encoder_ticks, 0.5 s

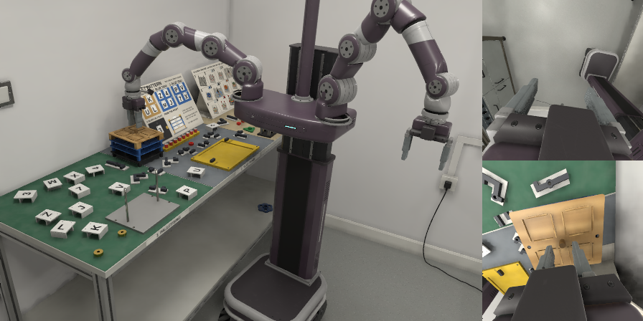R joints 68 58 8 71 0 42 -70, 246 -656 162, 0 0 -100, 3 -100 0, 37. L joints 72 21 3 114 0 42 -72, 173 527 324, 0 0 -100, 0 -100 0, 94. Torso joints 845. Base. Camera 1376 717 817, -74 -52 -43, -59 81 4
2825,2711,2141,2859,2048,2528,1254,37,2862,2284,2086,3350,2048,2520,1234,94,845,0,0,2048

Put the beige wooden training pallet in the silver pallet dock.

2825,2743,2149,2841,2048,2506,1259,37,2862,2284,2087,3350,2048,2520,1233,94,845,0,0,2048
